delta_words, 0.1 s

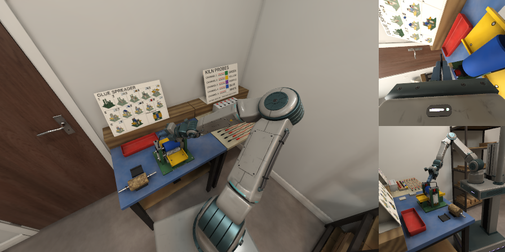R -161 526 517, -83 47 29, 49 87 -3, 4. Base. Camera 1544, 0 66 75, 100 0 0

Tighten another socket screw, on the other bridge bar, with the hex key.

R right 6 down 1 near 3 tipnear 1 cw 5 close 4 B500500500
